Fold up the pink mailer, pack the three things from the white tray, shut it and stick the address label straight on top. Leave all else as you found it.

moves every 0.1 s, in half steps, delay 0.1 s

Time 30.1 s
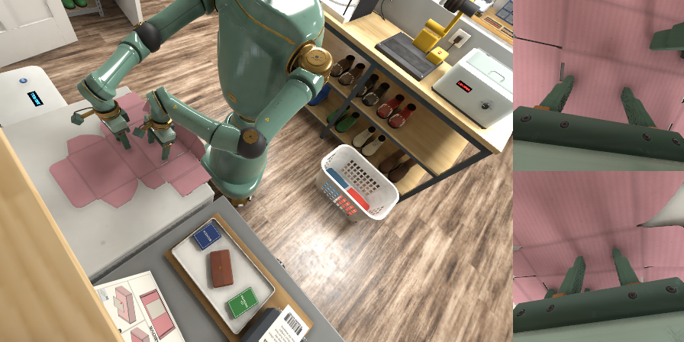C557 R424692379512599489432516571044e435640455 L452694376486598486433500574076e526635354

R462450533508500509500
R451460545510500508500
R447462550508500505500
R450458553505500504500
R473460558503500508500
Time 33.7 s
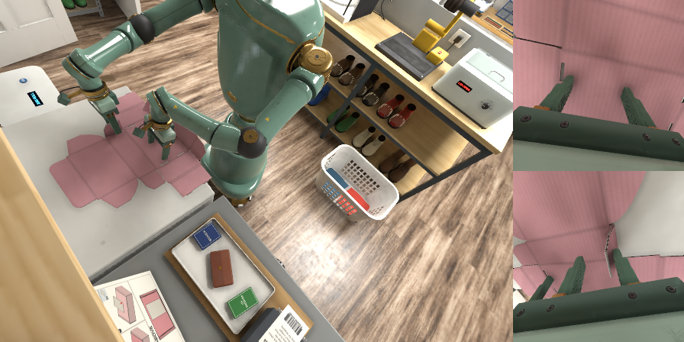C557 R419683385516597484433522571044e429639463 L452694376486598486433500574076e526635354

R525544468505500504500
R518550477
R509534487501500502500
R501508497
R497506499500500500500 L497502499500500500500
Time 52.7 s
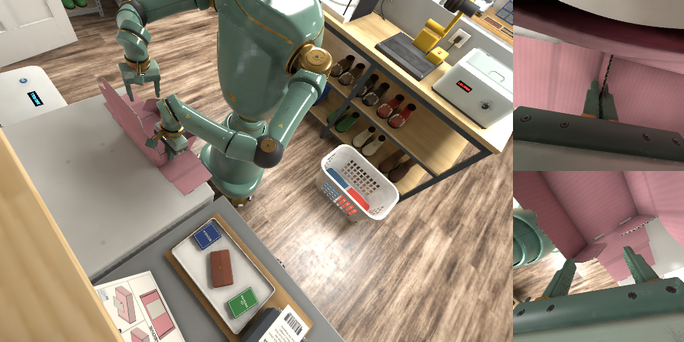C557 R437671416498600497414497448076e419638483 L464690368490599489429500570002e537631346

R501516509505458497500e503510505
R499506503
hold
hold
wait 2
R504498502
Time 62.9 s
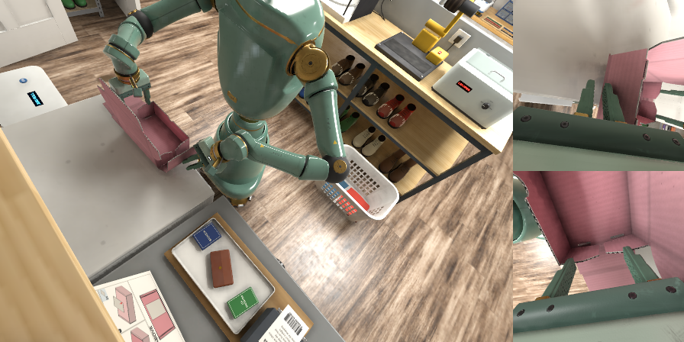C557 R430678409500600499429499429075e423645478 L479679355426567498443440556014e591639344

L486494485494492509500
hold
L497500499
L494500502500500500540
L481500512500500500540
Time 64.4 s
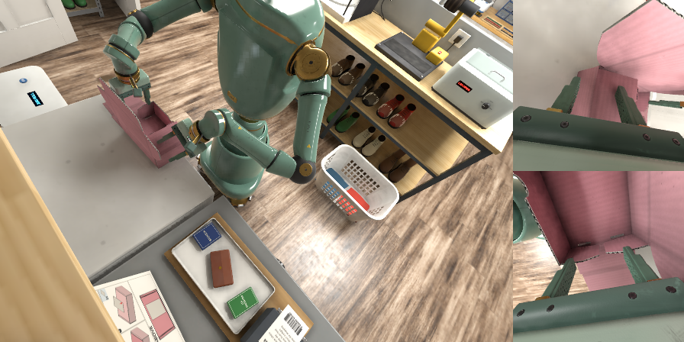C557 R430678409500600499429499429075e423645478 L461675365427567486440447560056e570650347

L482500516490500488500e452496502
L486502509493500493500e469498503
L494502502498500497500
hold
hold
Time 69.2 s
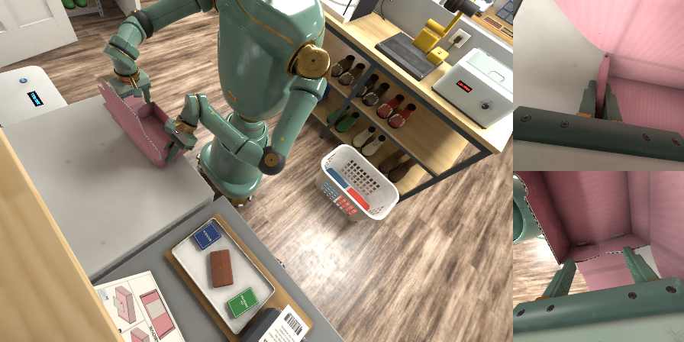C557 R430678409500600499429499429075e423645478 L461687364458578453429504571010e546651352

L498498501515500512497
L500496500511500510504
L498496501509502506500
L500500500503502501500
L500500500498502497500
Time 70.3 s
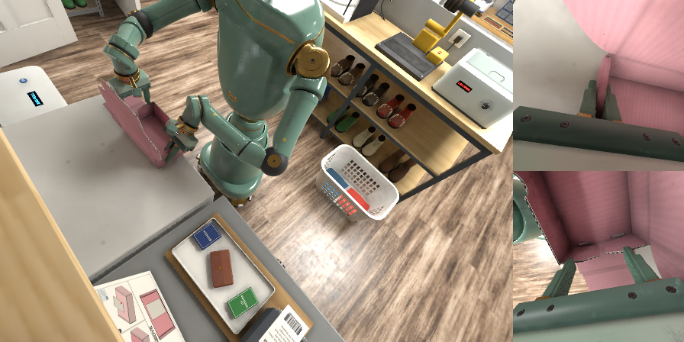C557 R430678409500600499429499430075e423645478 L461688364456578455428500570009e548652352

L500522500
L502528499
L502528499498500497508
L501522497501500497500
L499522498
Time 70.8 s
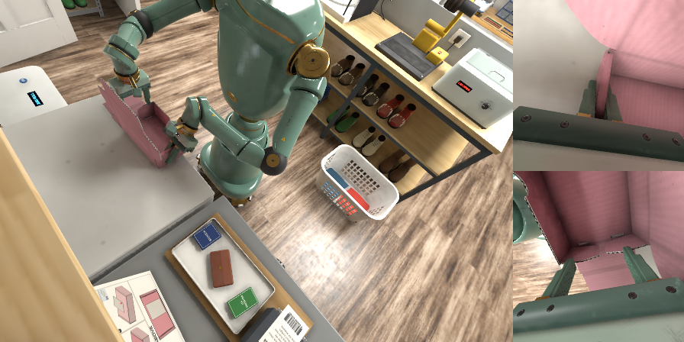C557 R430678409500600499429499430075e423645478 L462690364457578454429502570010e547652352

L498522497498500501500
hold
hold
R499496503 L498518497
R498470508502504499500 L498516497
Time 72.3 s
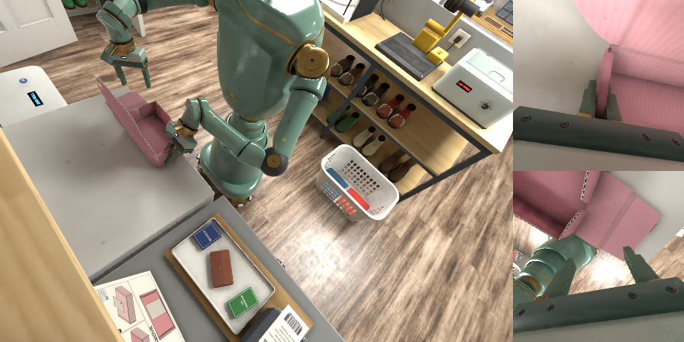C557 R426673431513598487402514512076e416638508 L461690364455578457432502574010e548651351

R481524541502566480500 L499508498
R481524541502564480500e515502561 L501512497497502502500
R478530540501556483500 L501516497
R476540541498544482500 L501518497
R474558545493524485500
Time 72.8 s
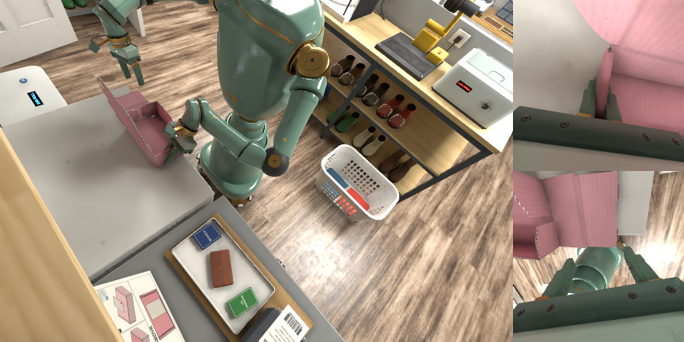C557 R421679443520595478429530564076e419637525 L461690365455579459434502575010e548650351

R472568546490508488500
R480548529
R492518510
hold
hold
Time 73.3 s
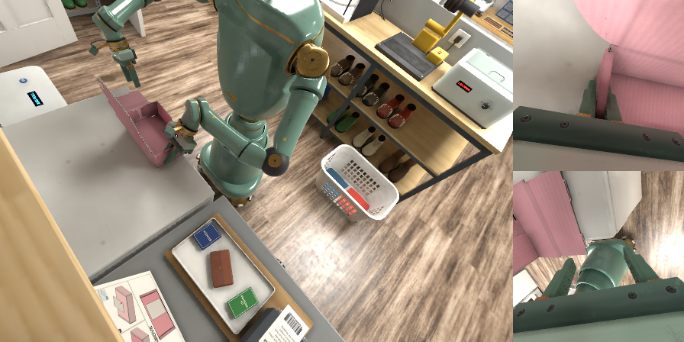C557 R416691451526592471439539569076e424639536 L461690365455579459434502575010e548650351

hold
hold
R501500497
R500500496
hold
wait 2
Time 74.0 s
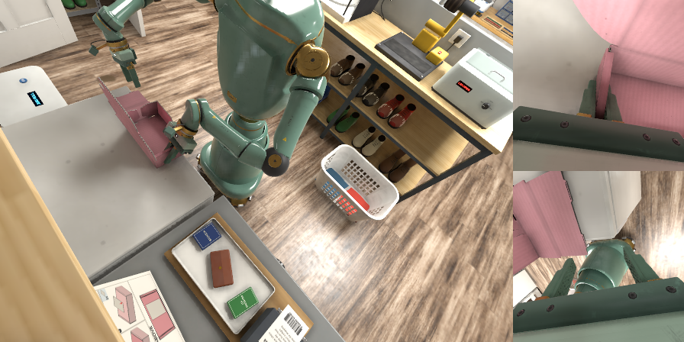C557 R416691451526592471439539569076e424639535 L461690365455579459434502575010e548650351

R500500500500500500460
R500500500500500500460
R499500498500500500460
R499500498500500500478
hold
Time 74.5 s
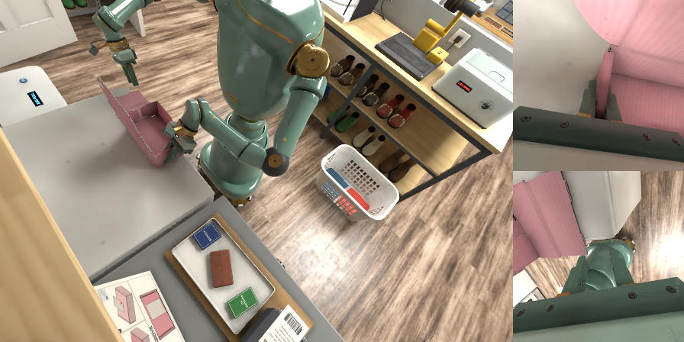C557 R416691451526592471439539569021e424639536 L461690365455579459434502575010e548650351

hold
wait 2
R501512494
R506534487
R508544483
R510540482
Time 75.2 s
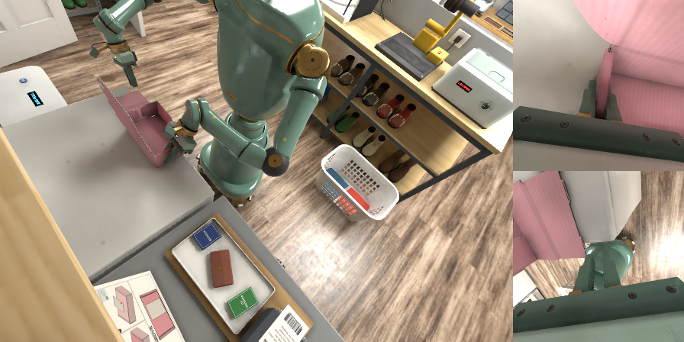C557 R416694450526592471439539569014e424641534 L461690365455579459434502575010e548650351

R510518486
R510490489
R506466491
R510454489
R514446481497500499500
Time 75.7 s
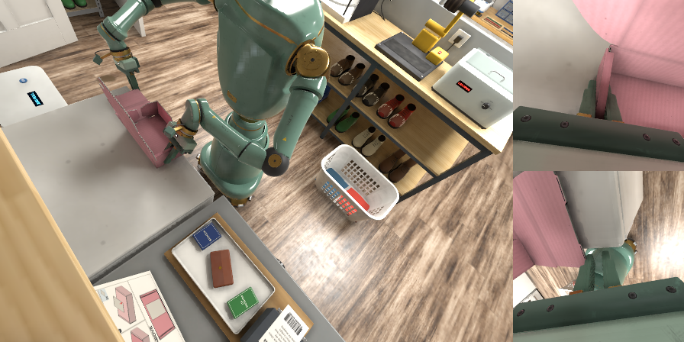C557 R418696447525592471439538569013e424642532 L461690365455579459434502575010e548650350

R522440474493500500500
R529442467490502499500
R535448461486504497500
R539458454482506497500
R542472450478508499500
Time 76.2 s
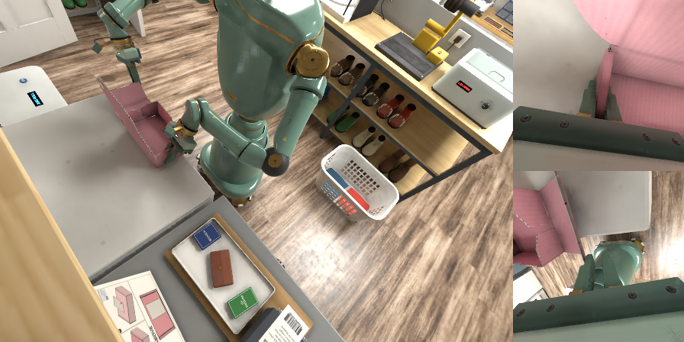C557 R424681441525590464440543568013e422639532 L461690365455579459434502576010e548650351

R530502462477508501500e518528510
R509540487477508501500e530532533
R493568507481508500500e537528543
R487578513487506501500
R491574508492504503500
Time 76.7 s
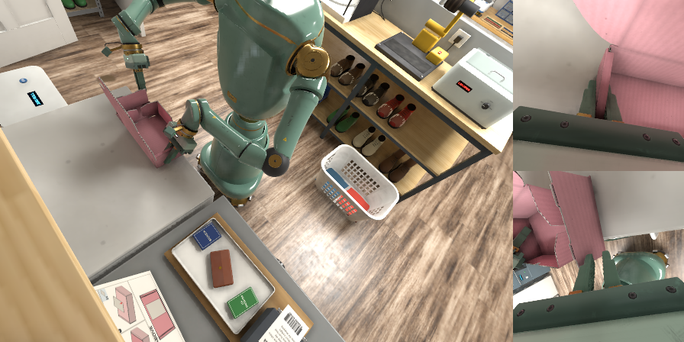C557 R429686435521581446445556562014e427645536 L461690365454579459435502576010e549650350

R499568498497504502500
R507548489
R513524483
R512500485
R508482490
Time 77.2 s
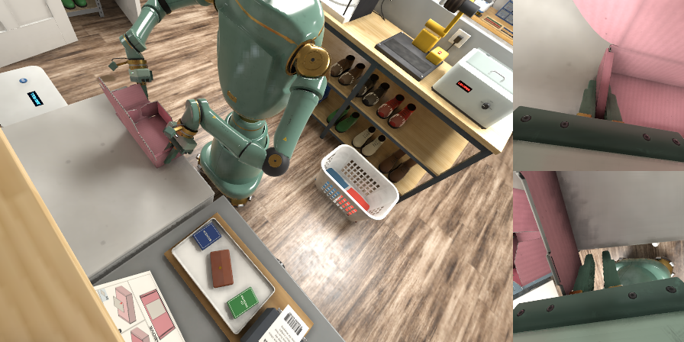C557 R429700434519579442446558562014e432651537 L461691365455579459435502576010e549650351

R506470491
R509464487
R513462483
R516462480
R520462476
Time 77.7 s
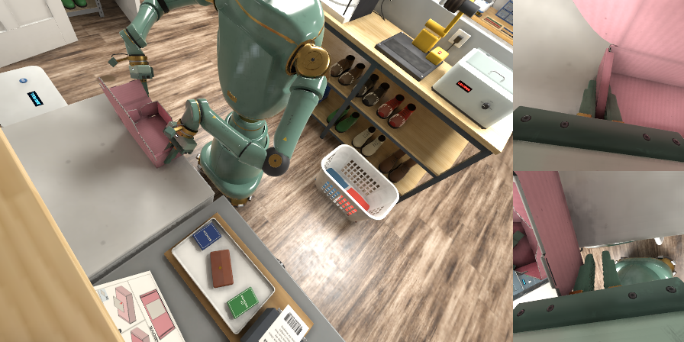C557 R431693432519580442446557562013e430649535 L461691365454579459434502576010e549650351

R522464472
R526470470
R527476468
R522484474
R512494485
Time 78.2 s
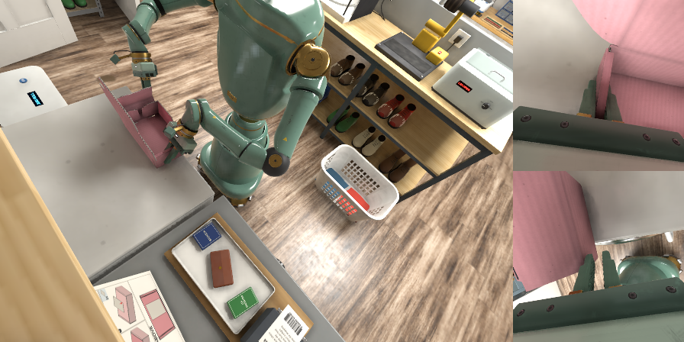C557 R437684425519580442446557562014e427650528 L461691365454579459435501576010e549650350

R494500506
R475506528
R460506537497502502500
R452502528493504504500
R446494504488512510500
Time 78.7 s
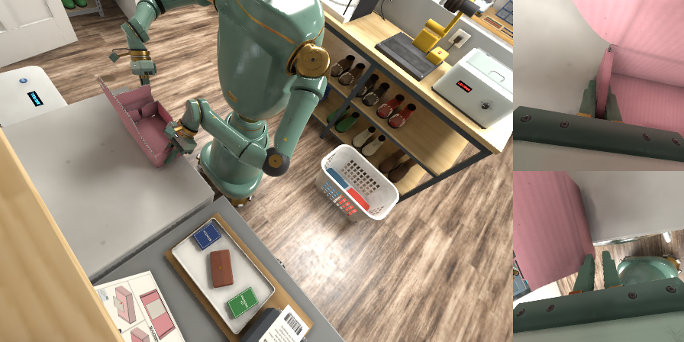C557 R434684429518579442446558561014e427648532 L461691365454579459435501576010e549650350

R438486473478522518500e514518508
R437480452471528525500
R434478445469530526500
R449480457475524520500
R474490478488512510500
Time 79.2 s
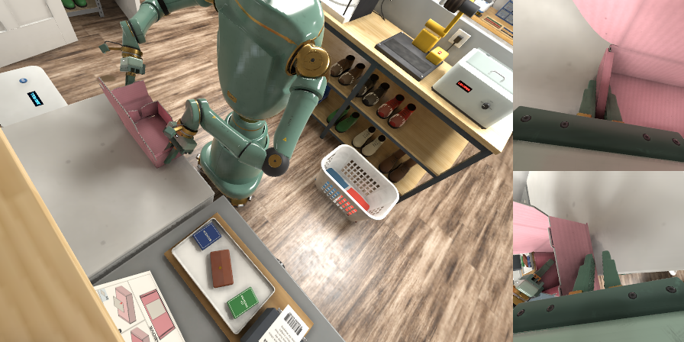C557 R418680422493567426448561560014e431653534 L461691365455579459434502575010e548650350

hold
hold
hold
R512500481500500500540
R524500466500500500540
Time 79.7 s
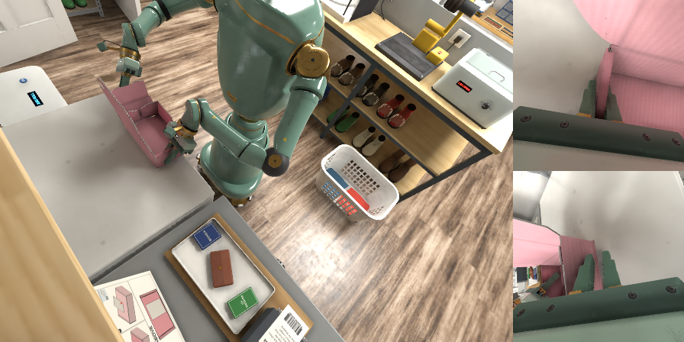C557 R415679419486562423448562559014e432655533 L461691365455579459434502575010e548650351

R528498461500500500527
R527496464
R526494467504500502500
R526490470505500504500
R524490471506500506500
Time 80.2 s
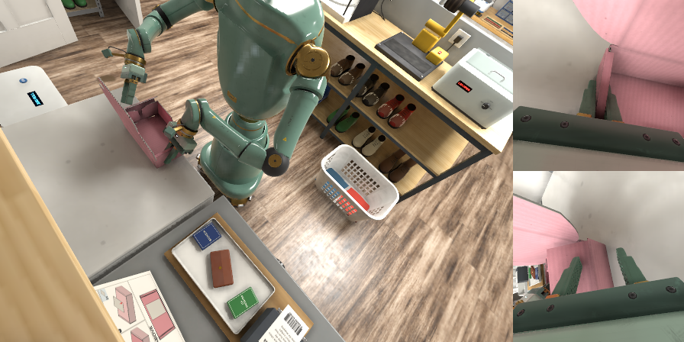C557 R422678411486563423448561559055e433661523 L461691364455579459434502575010e548650351

R524490471507500507500
R522492472511500510500
R521494473514500510500
R520498476514500510500
R516502480511500510500
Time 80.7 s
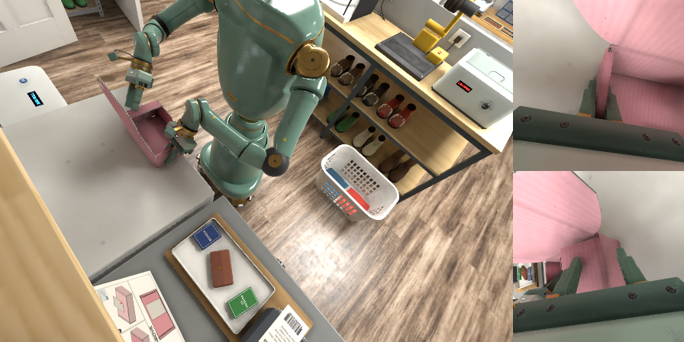C557 R428676404481567428443552564055e432663511 L461691365455579459434502575010e548650351

R509502487509500506500
R501500494504500502500
hold
hold
hold
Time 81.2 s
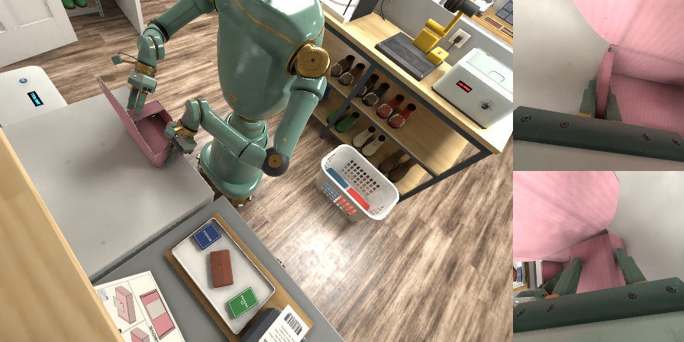C557 R430675401477570432441545567055e432664505 L461691364455579459434502575010e548650351

R499502498
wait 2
R499502498
R499506498505500504492
R497514499513500513500
R500520496522500519500 L500516500497502502500
R500524496524500523500
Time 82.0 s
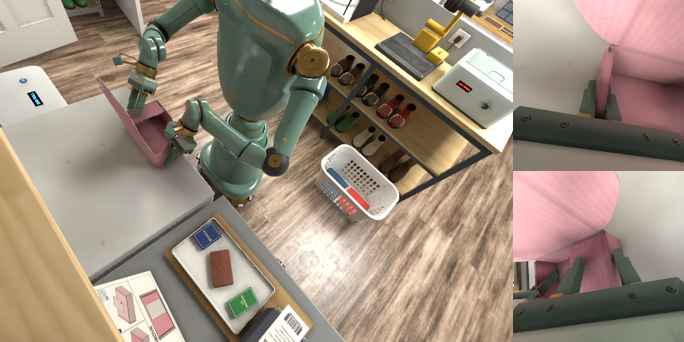C557 R430677402473572437438538569048e432664503 L461691364455579459434502575010e548650351

R498520497525500524500
R498520497527500523500
R496518498527500523500
R493524504526500522500
R491528508524500520500
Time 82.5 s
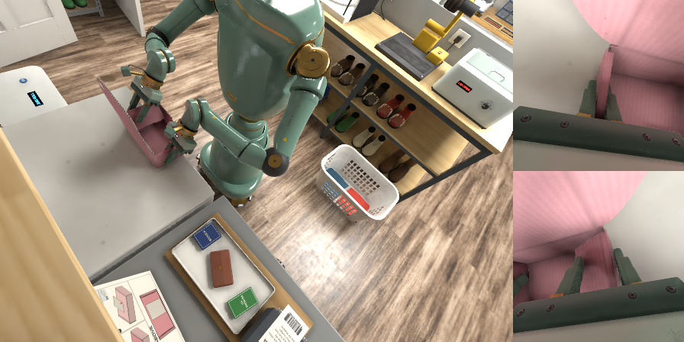C557 R429682401456577454433507574048e434665492 L461691364455579459434502575010e548650351

R486532511519500514500
R486528511511500510500
R491518508
hold
hold
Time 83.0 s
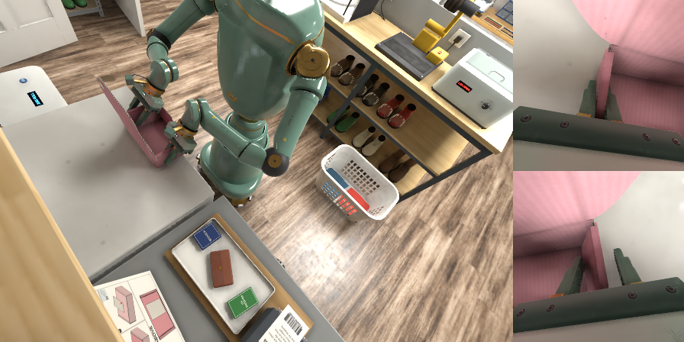C557 R427688404449577462433492574048e435665491 L461691364455579459434502575010e548650351

hold
R499500498503502501493
hold
R499500498500500500493
hold
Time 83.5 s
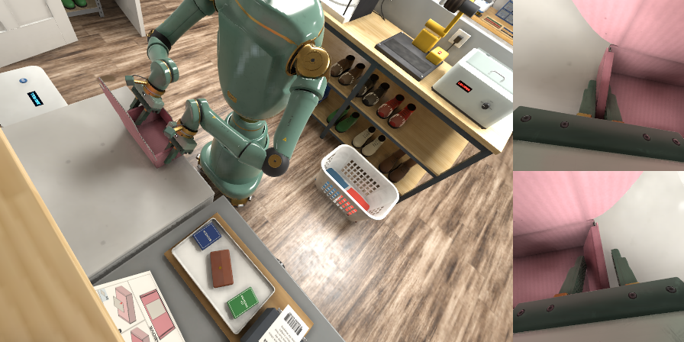C557 R427688403449578464434491575034e436666490 L461691365455579459434502576010e548650351

R498500501500500500493
hold
R498500501501500502493
hold
R497504499501502502493 L501516497
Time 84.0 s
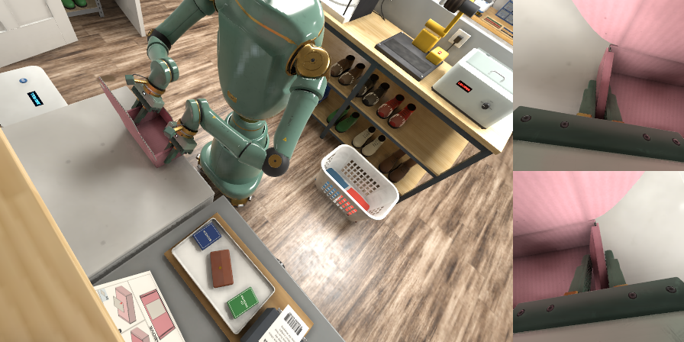C557 R427688403449577462433492574022e435666491 L461691365455579459435502576010e548650350

R497502499
R499504498503500501493
hold
R502504496504502502495
hold
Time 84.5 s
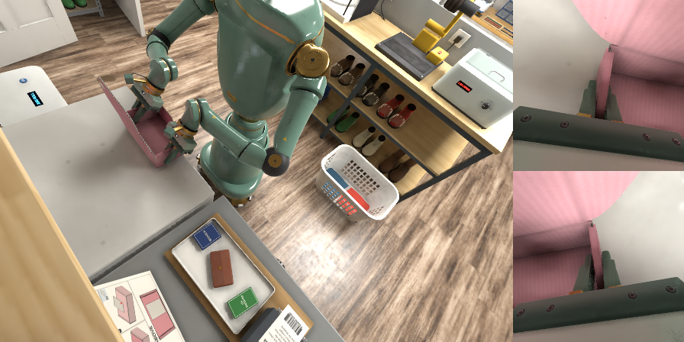C557 R426688404449577462433493574011e435665492 L461691365455579459435502576010e548650350

R505504492504500502496
hold
R506504494502502499497
R504502495496502493497
R502502496491502489497
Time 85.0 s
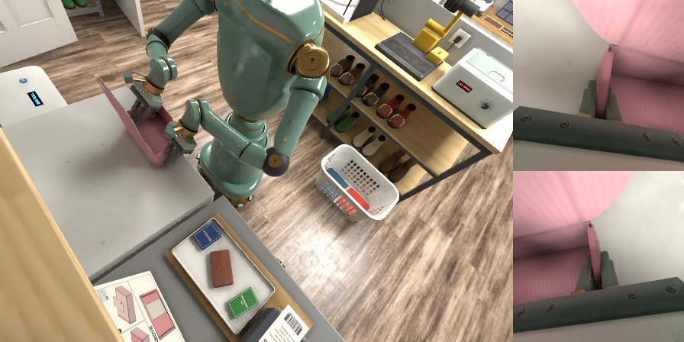C557 R426688404451577460433496574009e435665492 L461691364455579459435502576010e549650350

R502500499487502487497e491494523
R502496499487500487500
R501496502491498489504
R501496502494498494500
R501500502502498499500
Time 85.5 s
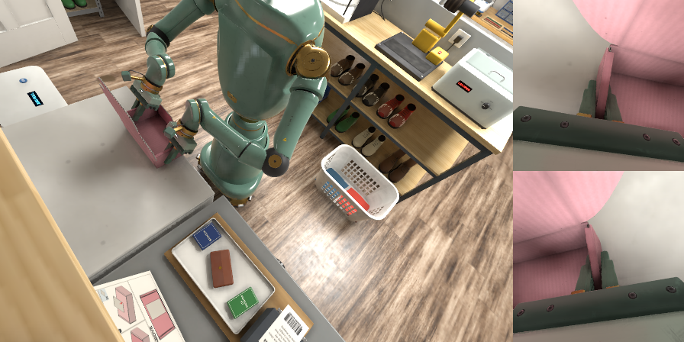C557 R426688404454577456435504576010e434665495 L461691364455579459434502576010e548650351

R500502500504496502500
hold
R500502500499498498500
R500500500499498498500
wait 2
R500508500504498502508
R500516500508498505500
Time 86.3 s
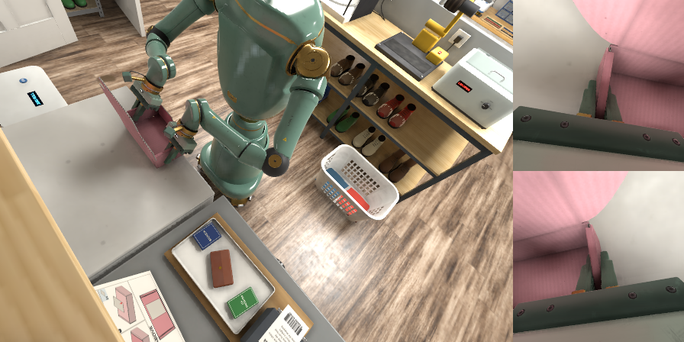C557 R426688404453578458434501575009e434665494 L461691365455579459435502576010e548650351

R500522500
R500526500504500502508
R498526501503500501500
R500522500
R498522501
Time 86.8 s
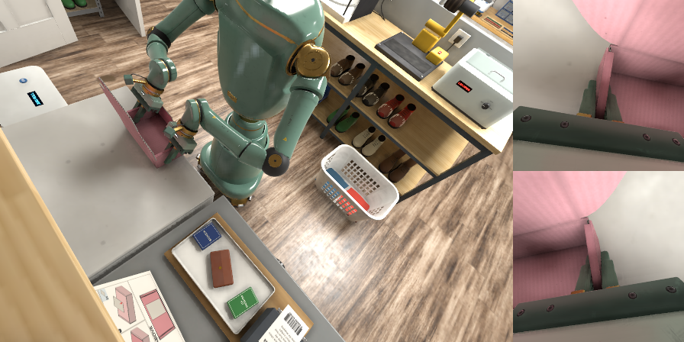C557 R426690404452578459434498575010e434665494 L461691365455579459435502576010e548650351

R498522501500500500500
hold
R497520499
hold
hold
R497512499 L500510500
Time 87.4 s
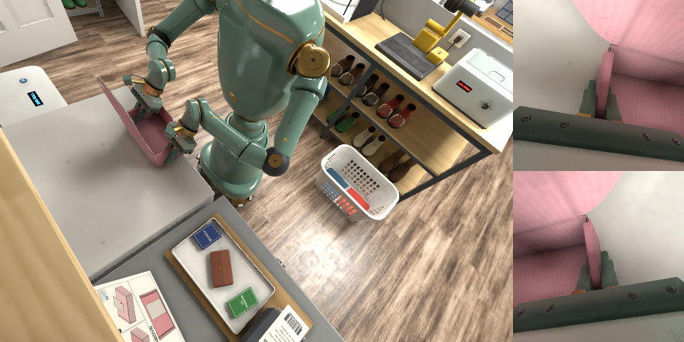C557 R427691404454579460434499575009e435665494 L461691365455579459435502576010e548650351

R497504499 L500506500
hold
R497504499
R497504499
hold
B500501500
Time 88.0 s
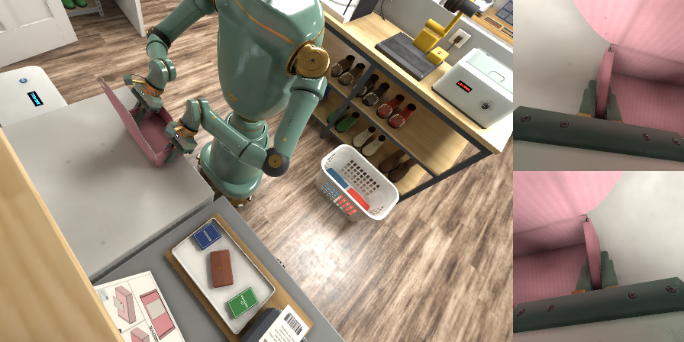C557 R427691404453579460434499575009e435665494 L461690365454579459435502576010e548651351

B502508500
B506521500
L503508493 B510535500
B512546500
B514553499
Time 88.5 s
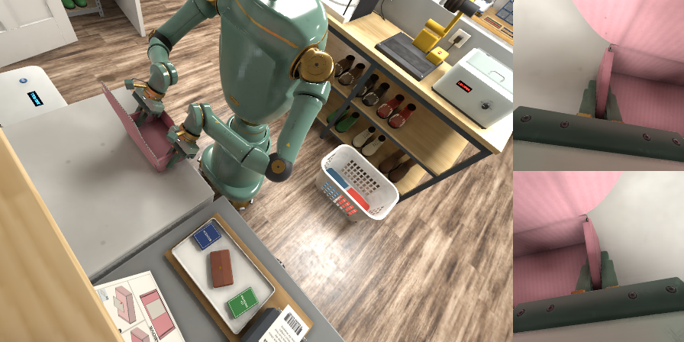C557 R430691397453579460433499575009e438665487 L464690358455579458434502575010e552651343

B515555499
B514553500
B512546500
B509535500
B505521500
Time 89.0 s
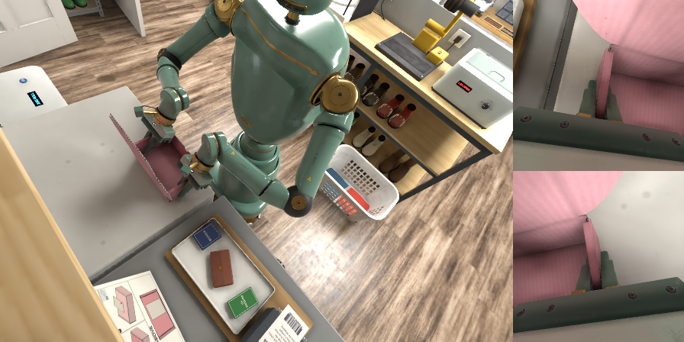C557 R443691372454579460433499575009e451665462 L478691332455579459435501576010e565650318

hold
hold
hold
hold
R499500498500500500500 L499500498500500500500
